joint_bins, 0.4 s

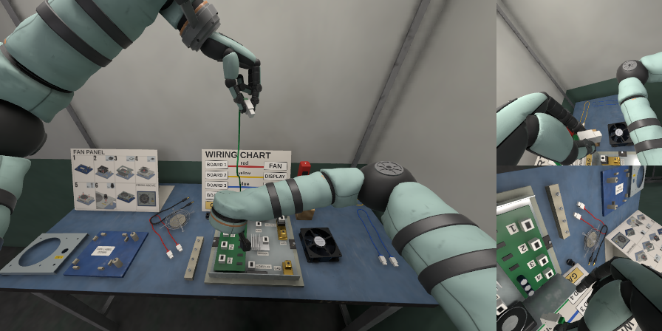R joints 95 24 -85 104 -158 89 162, 466 59 219, 63 -42 -65, 19 90 -39, 31, tips 13 10 104, 13 69 105, 5 37 62. L joints 111 49 -52 80 149 -100 47, 431 16 564, -24 -15 -96, -54 84 0, 0, tips 13 -31 104, 13 -49 105, 5 -37 53. Torso joints 297. Base. Camera 123 4 644, 82 3 -57, 3 -100 0

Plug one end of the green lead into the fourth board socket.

123 129 119 114 124 118 124 55 128 133 127 128 123 127 128 128 127 128 128 128 128 128 128 128 0 128 128 128 128 128 128 128 128 128 128 128 128 128
